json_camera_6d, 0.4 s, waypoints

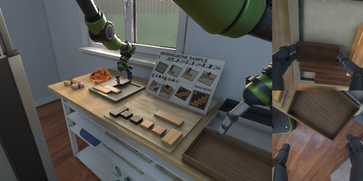R 299 107 428, 0 91 42, 100 2 -6, 126, tips 0 -75 146, 12 74 147, -12 74 147. L -87 -69 1201, 4 90 43, -66 35 -67, 90, tips 0 53 145, 12 -54 147, -12 -54 147. Base. Camera 1269, -1 -91 -42
{"right": {"position": [0.299, 0.107, 0.428], "rotation": [0.061, -0.416, 0.907, 0.998, 0.021, -0.057], "gripper": 0.126, "thumb": [0.000, -0.075, 0.146], "index": [0.012, 0.074, 0.147], "middle": [-0.012, 0.074, 0.147]}, "left": {"position": [-0.087, -0.069, 1.201], "rotation": [0.749, 0.258, -0.611, -0.662, 0.346, -0.665], "gripper": 0.090, "thumb": [0.000, 0.053, 0.145], "index": [0.012, -0.054, 0.147], "middle": [-0.012, -0.054, 0.147]}, "base": [0.000, 0.000, 0.000]}

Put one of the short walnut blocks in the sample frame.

{"right": {"position": [0.298, 0.107, 0.428], "rotation": [0.061, -0.417, 0.907, 0.998, 0.020, -0.058], "gripper": 0.126, "thumb": [0.000, -0.075, 0.146], "index": [0.012, 0.074, 0.147], "middle": [-0.012, 0.074, 0.147]}, "left": {"position": [-0.087, -0.060, 1.205], "rotation": [0.754, 0.261, -0.602, -0.656, 0.344, -0.672], "gripper": 0.075, "thumb": [0.000, 0.039, 0.145], "index": [0.012, -0.042, 0.148], "middle": [-0.012, -0.043, 0.147]}, "base": [0.000, 0.000, 0.000]}
